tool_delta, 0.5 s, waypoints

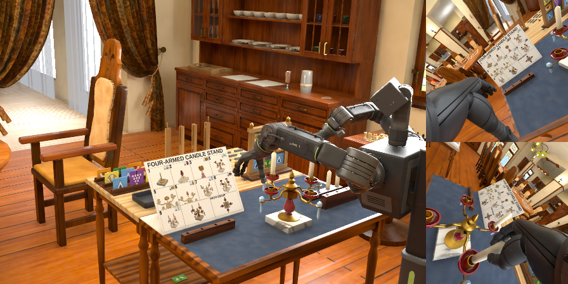R 439 635 1978, -3 100 4, -99 -3 12, 14, tips 13 26 104, 20 52 105, 5 54 104, -9 35 48, -18 35 44. L 147 585 1578, 0 100 0, 71 0 -70, 81, tips 13 10 103, 18 -89 104, 3 -90 105, -11 -90 102, -24 -88 86. Base. Camera 918, 1 28 96, 100 -3 0

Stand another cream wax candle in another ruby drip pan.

R500500511500499500486t500507498i499498499m500497500r500499501l500500500 L500500500 B500500500
